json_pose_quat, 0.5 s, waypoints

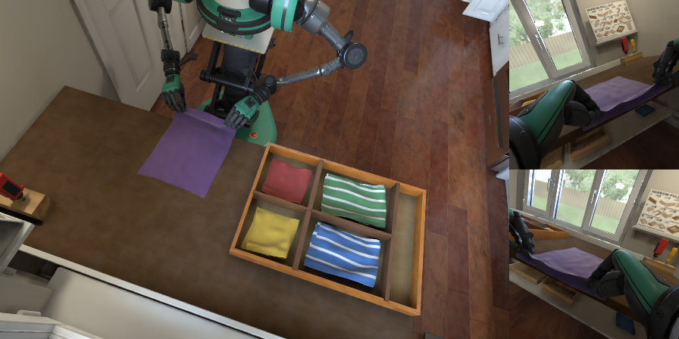R 404 -89 775, 44 49 -76, 83 11 55, 0, tips 15 39 124, 17 50 125, 5 50 127, -13 47 121, -28 49 109. L 403 95 775, 44 -48 -76, -83 11 -55, 0, tips 13 -41 125, 17 -52 126, 3 -48 127, -13 -47 122, -28 -49 109. Base. Camera 1098 355 1764, -47 -8 -88, -30 95 7
{"right": {"position": [0.404, -0.089, 0.775], "rotation": [0.028, 0.569, 0.744, 0.349], "gripper": 0.000, "thumb": [0.015, 0.039, 0.124], "index": [0.017, 0.050, 0.125], "middle": [0.005, 0.050, 0.127], "ring": [-0.013, 0.047, 0.121], "little": [-0.028, 0.049, 0.109]}, "left": {"position": [0.403, 0.095, 0.775], "rotation": [0.030, -0.569, 0.745, -0.347], "gripper": 0.000, "thumb": [0.013, -0.041, 0.125], "index": [0.017, -0.052, 0.126], "middle": [0.003, -0.048, 0.127], "ring": [-0.013, -0.047, 0.122], "little": [-0.028, -0.049, 0.109]}, "base": [0.000, 0.000, 0.000]}

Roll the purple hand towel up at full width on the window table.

{"right": {"position": [0.405, -0.090, 0.776], "rotation": [0.025, 0.570, 0.744, 0.346], "thumb": [0.018, 0.062, 0.115], "index": [0.019, 0.036, 0.120], "middle": [0.005, 0.041, 0.122], "ring": [-0.013, 0.047, 0.122]}, "left": {"position": [0.404, 0.095, 0.774], "rotation": [0.026, -0.570, 0.745, -0.345], "thumb": [0.017, -0.065, 0.115], "index": [0.019, -0.037, 0.120], "middle": [0.005, -0.040, 0.122], "little": [-0.028, -0.050, 0.109]}}
